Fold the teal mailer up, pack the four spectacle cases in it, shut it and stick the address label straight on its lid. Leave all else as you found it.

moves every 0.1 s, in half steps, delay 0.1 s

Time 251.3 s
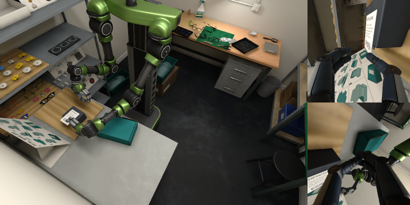C553 R395757446560562449577439516000t500500642i512501644m488501645e425750537 L374763401415511552503599486035t500527645i512474647m488475647e479729438

L477540514498500522500
L471522520
L466512524
L466504524
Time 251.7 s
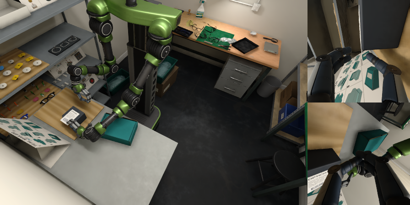C553 R395757446560562449577439516000t500500642i512501644m488501645e425750537 L370770403415500553491599486035t500527645i512474647m488475647e476727437

L475502516
hold
hold
hold
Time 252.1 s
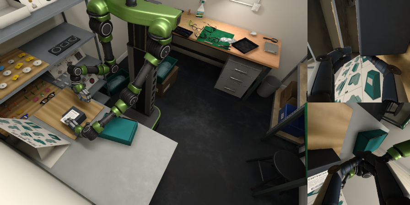C553 R395757446560562449577439516000t500500642i512501644m488501645e425750537 L366770406415500552491599485035t500527645i512474647m488475647e474726437

L502498502
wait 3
L504498502
L504496502
hold
